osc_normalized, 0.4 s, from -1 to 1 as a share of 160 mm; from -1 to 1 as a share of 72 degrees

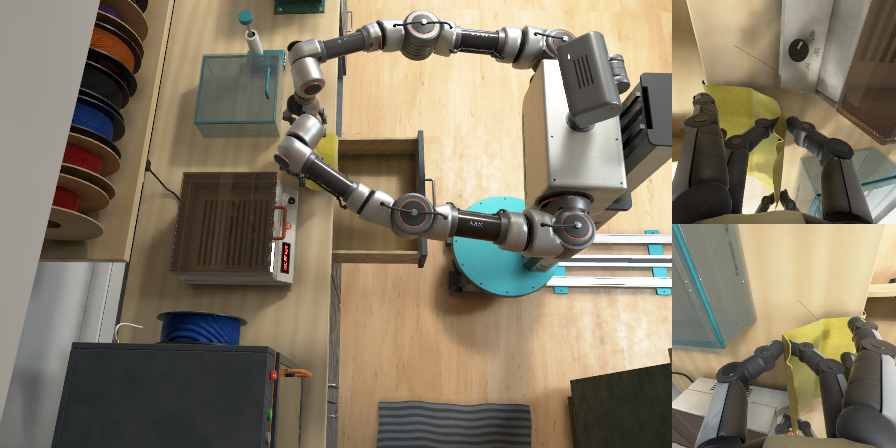R 778 -94 966, 23 2 -97, -97 -6 -24, 0, tips 0 -8 143, 23 78 145, 0 5 145, -23 77 145. L 765 69 966, 23 1 -97, 97 6 23, 0, tips 0 11 144, 23 -84 143, 0 -4 144, -23 -78 145. Base. Camera 502 708 2313, 9 -34 -94, -99 -9 -7

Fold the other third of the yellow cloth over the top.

[0.095, 0.004, -0.188, -0.005, -0.020, 0.001, 1.00, 0.000, 0.000, 0.000, 0.000, 0.000, 0.000, 0.000, 0.000, 0.000, 0.000, 0.000, 0.000, 0.105, 0.006, -0.183, -0.001, -0.014, 0.005, 1.00, 0.000, 0.000, 0.000, 0.000, 0.000, 0.000, 0.000, 0.000, 0.000, 0.000, 0.000, 0.000, 0.000, 0.000, 0.000]
